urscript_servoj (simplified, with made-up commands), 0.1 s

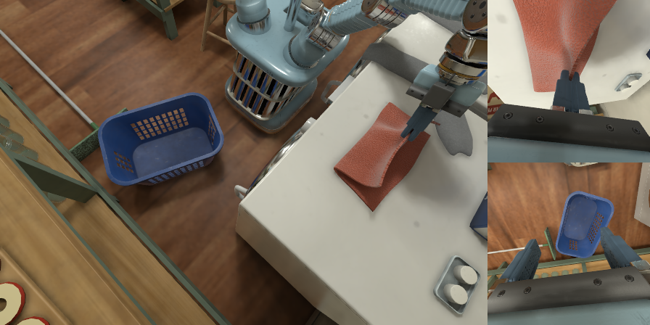R joints -55 15 -43 60 -10 113 9, 424 -202 951, 0 0 -100, 0 100 0, 94. L joints 25 18 -5 32 -15 94 -45, 461 598 940, 35 23 -91, 6 96 27, 3. Torso joints 246. Camera 876 478 1371, -28 -19 -94, -67 74 5
right: servoj([-0.9549, 0.2657, -0.7494, 1.0413, -0.1763, 1.9741, 0.1525])
right: rq_move(0)
left: servoj([0.4363, 0.3170, -0.0828, 0.5500, -0.2703, 1.6389, -0.7896])
left: rq_move(247)
set_torso([0.246])

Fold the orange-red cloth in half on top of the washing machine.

left: servoj([0.4354, 0.3164, -0.0832, 0.5514, -0.2720, 1.6370, -0.7898])
left: rq_move(255)
